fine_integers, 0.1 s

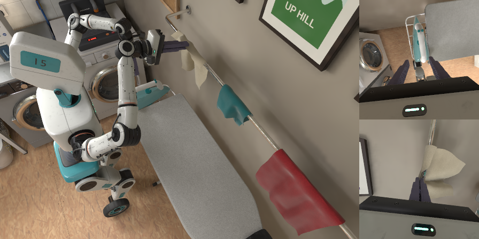R 588 -150 1426, 96 0 -28, -28 0 -96, 2. L 427 138 1119, 0 -10 -99, 0 -99 10, 69. Camera 195 -838 2069, 26 49 -83, 88 -47 0
58806,-14968,142609,-14150,14136,-10665,214,42717,13799,111864,30395,2,6,6936

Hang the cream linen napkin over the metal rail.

57368,-14968,140710,-14800,14768,-10150,26,42696,13811,111870,30399,1,13,6936
